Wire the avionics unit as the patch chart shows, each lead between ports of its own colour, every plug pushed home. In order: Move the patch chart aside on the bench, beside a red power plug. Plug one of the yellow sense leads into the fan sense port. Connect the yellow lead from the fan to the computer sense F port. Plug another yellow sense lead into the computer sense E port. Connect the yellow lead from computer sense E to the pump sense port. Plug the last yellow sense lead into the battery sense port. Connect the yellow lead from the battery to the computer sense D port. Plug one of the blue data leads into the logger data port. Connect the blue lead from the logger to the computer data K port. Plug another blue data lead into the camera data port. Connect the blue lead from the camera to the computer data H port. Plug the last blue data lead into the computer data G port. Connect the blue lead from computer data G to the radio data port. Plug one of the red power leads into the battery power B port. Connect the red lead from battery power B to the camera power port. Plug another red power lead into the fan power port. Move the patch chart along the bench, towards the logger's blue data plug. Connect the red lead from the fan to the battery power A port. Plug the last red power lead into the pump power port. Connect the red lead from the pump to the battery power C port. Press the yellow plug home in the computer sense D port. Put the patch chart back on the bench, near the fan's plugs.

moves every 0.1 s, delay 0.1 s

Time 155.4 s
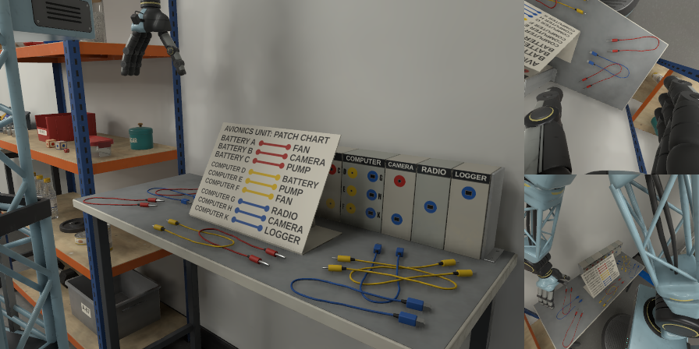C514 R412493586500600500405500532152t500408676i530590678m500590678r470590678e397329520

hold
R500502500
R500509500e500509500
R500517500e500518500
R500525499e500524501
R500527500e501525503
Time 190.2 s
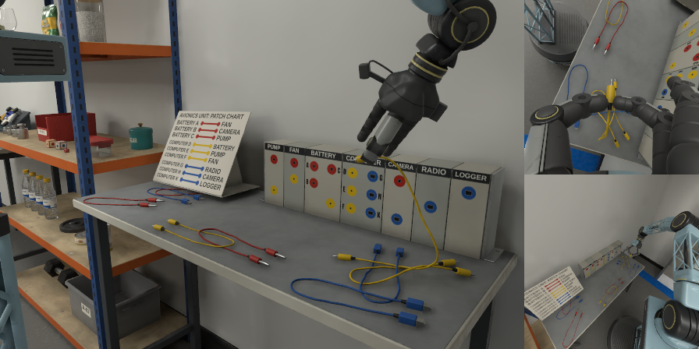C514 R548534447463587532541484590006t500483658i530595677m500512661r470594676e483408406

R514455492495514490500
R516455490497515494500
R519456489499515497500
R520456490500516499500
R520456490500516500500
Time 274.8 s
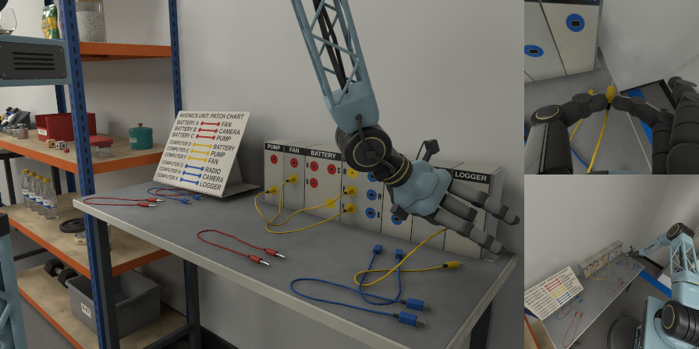C514 R591567443574563522541482411005t500482660i530596676m500511661r470595676e487426401

R494451500496499509500
R494452502494500512500
R493453503492500515500
R492451501491500517500
R491450501491500517500
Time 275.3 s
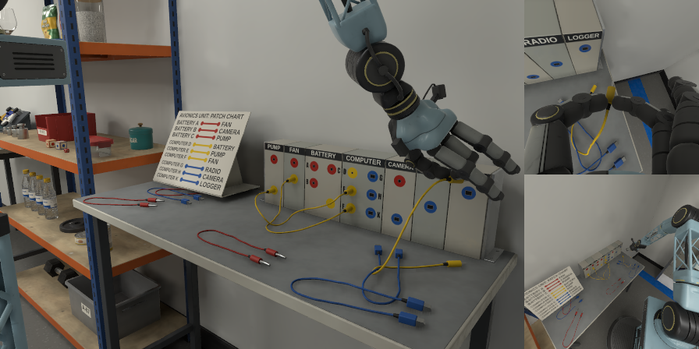C514 R587543444561577516546482413005t500482660i530596676m500511661r470595676e479399411

R489451501490499517500
R488452501490499517500
R487452501492498513500e480469526
R485453501495496508500e478470509
R483454499497495504500e476470498
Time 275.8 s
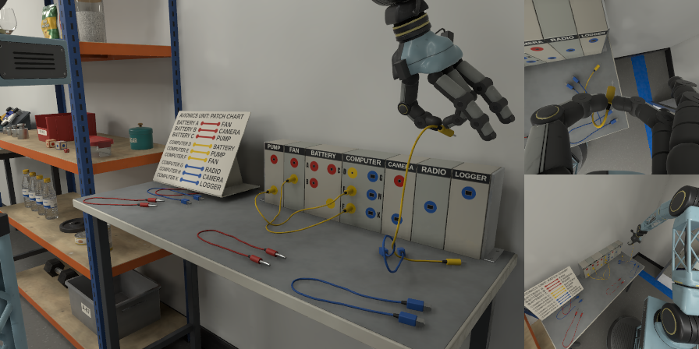C514 R580519444540591506552483417005t500482660i530596676m500510661r470595676e469378430

R481454500498494502500
R481455501499494501500
R481455500500494501500
R480456499500493501500
R480456500500492501500
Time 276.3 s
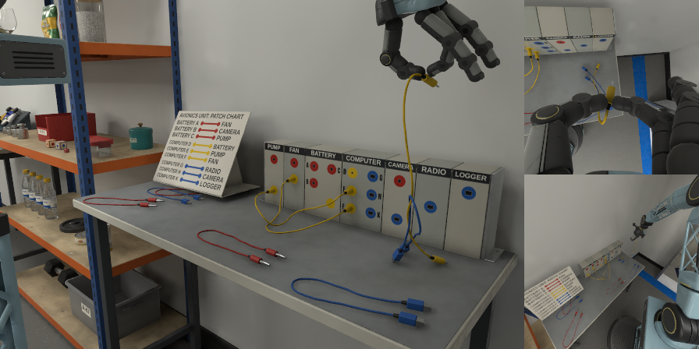C514 R570496444538592508561482423005t500482660i530596676m500510661r470595676e454363427

R480457500500492501500
R481458500500492501500
R483463500500493501500e474483486
R486469500500494501500e479487488
R491481499501496501500e487493493
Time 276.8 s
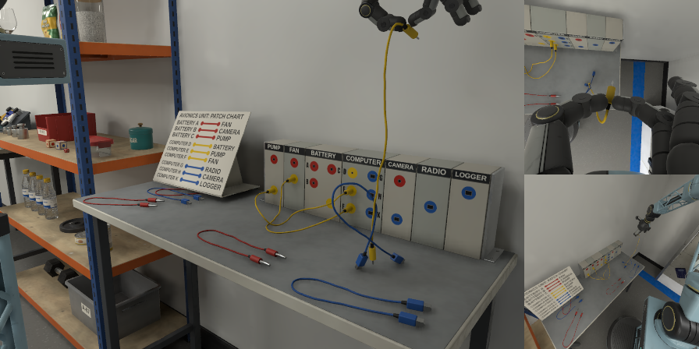C514 R561477444536592512570482431005t500482660i530596676m500510661r470595676e439351422

Re496498498
hold
hold
R500500500
hold
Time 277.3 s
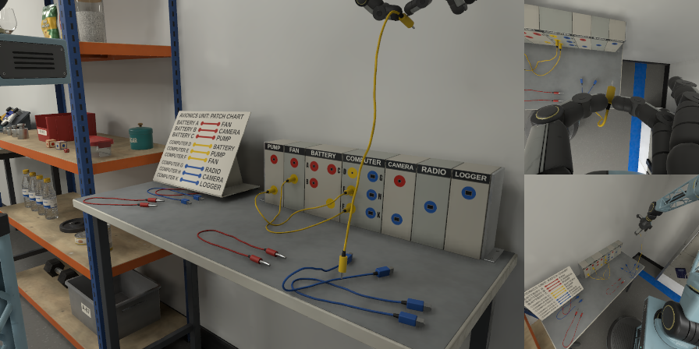C514 R559472444535593514573483434005t500482660i530596676m500510661r470595676e436349420

hold
R500499500
hold
hold
hold
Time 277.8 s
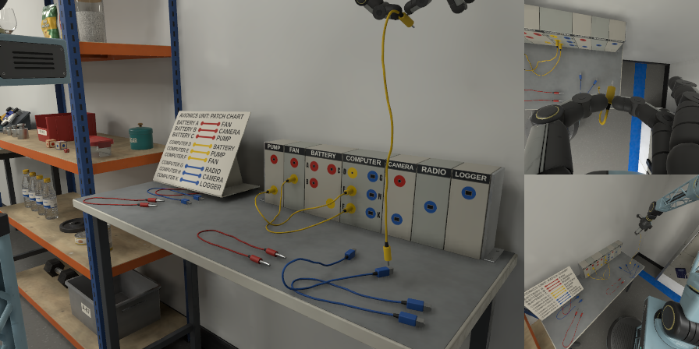C514 R559472444535593514573483433005t500482660i530596676m500510661r470595676e436349420

hold
hold
Rt500524482i500499501m500467475
hold
hold
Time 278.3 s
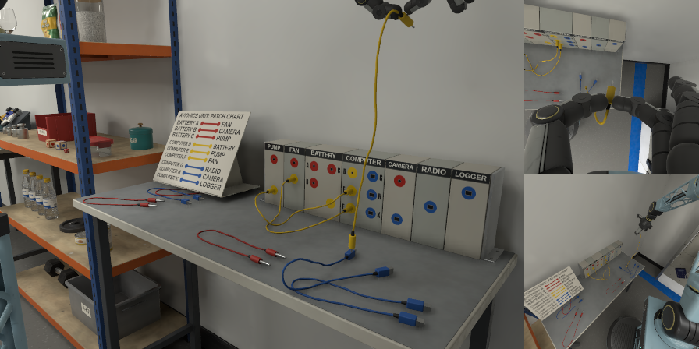C514 R559472444535593514573483433005t500482660i530596676m500510661r470595676e436349420

hold
hold
hold
hold
hold
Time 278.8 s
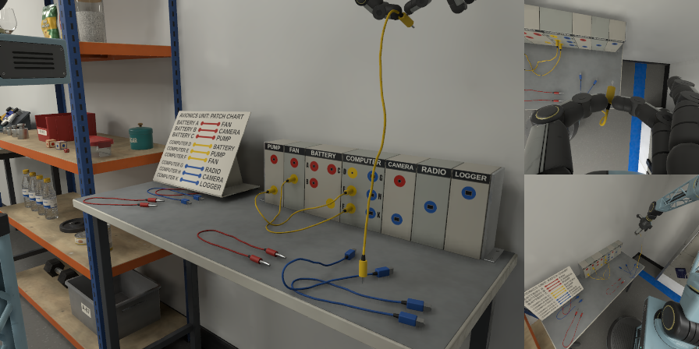C514 R559472444535593514573483433005t500482660i530595677m500510661r470595676e436349420

hold
hold
hold
hold
hold
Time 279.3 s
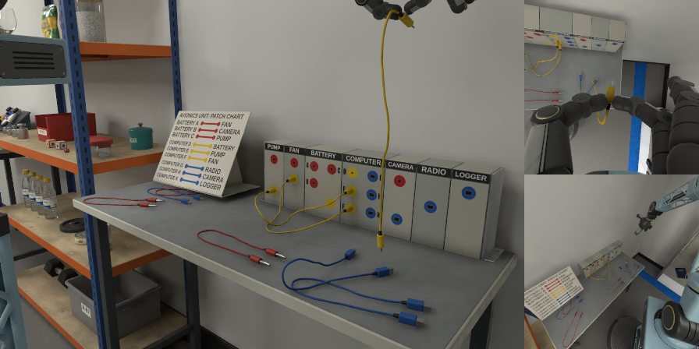C514 R559472444535593514573483433005t500482660i530595677m500510661r470595676e436349420

hold
hold
hold
hold
hold
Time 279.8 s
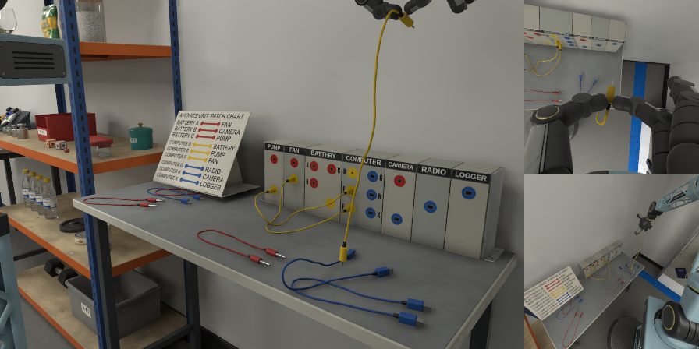C514 R559472444535593514573483433005t500482660i530595677m500510661r470595676e436349420

hold
hold
hold
hold
hold
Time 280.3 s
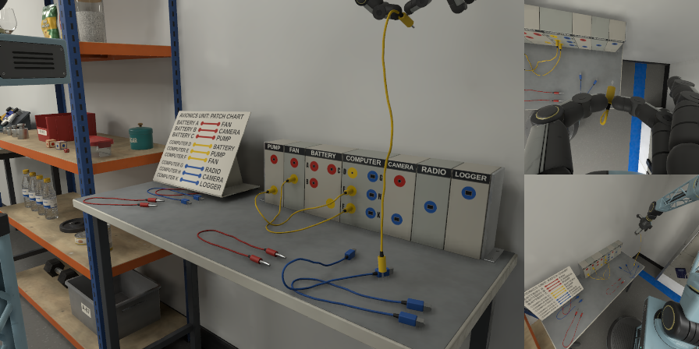C514 R559472444535593514573483433005t500482660i530595677m500510661r470595676e436349420

hold
hold
hold
hold
R509502511
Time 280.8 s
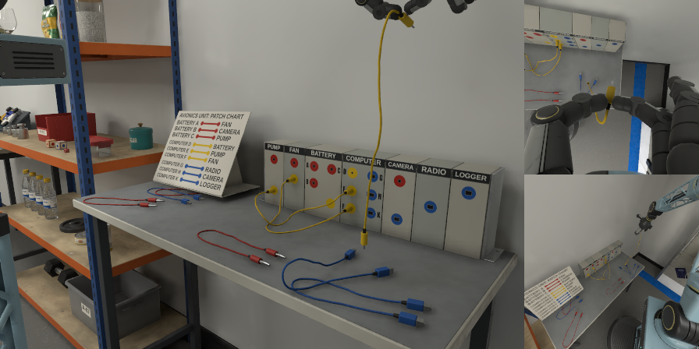C514 R559472444535593514573483433005t500482660i530595677m500510661r470595676e436349420

R520504523500500501500
R530506535501501501500
R534508540501501502500
R532510543501501501500e532524518
R526514546502501501500
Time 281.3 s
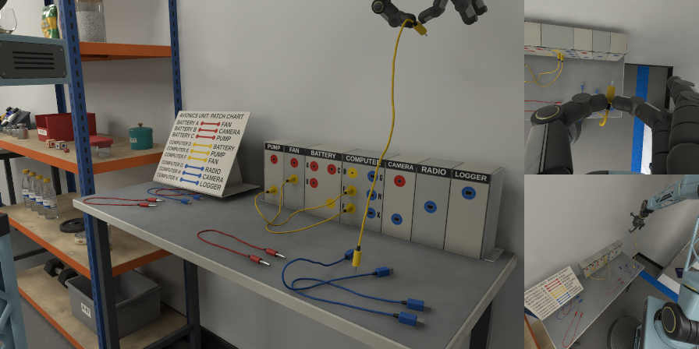C514 R570474456533593515572485433005t500482660i530595677m500510661r470595676e446355426

R514522547502501501500
R501528546502501501500
R487532543
R478534538502501501500
R472534534502501501500
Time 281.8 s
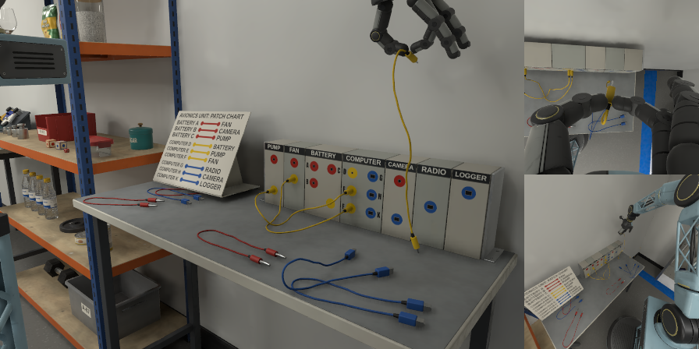C514 R574488482531594517572489431005t500482660i530595677m500510661r470595676e457365437

R469535531502501501500
R466536529502501501500
R465537527502501502500
R466539524
R467541522502500502500
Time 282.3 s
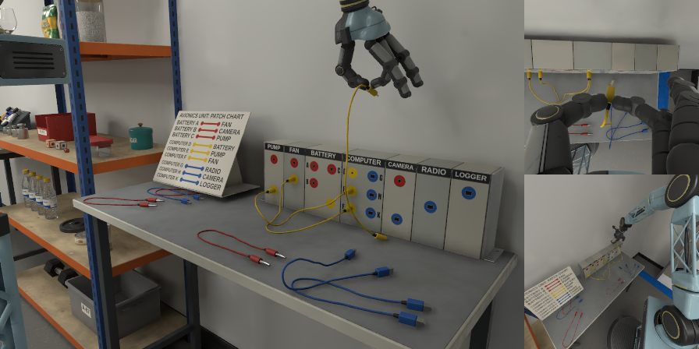C514 R557507497529594520571494429005t500482660i530595677m500510661r470595676e457366446

R468543519503501500500
R468544516505501498500
R469547511508500495500
R471549507511500493500
R473551502513501490500e531533465
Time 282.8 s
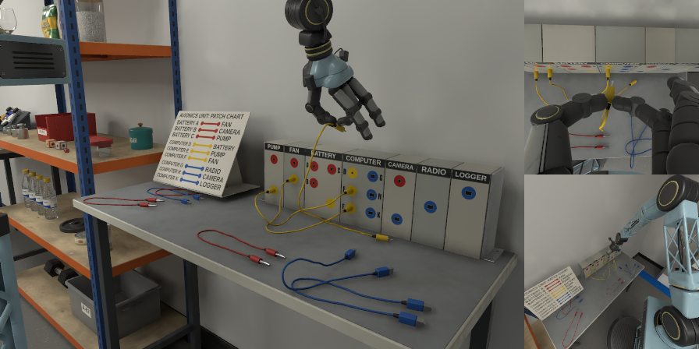C514 R541530506532590528570497429005t500482660i530595677m500510661r470595676e462372451

R475551500515501489500e537543458
R478549498516500488500e538552460
R481547497516500488500e535556472
R483548498514501490500e531558489
R486550502511501492500e527557508
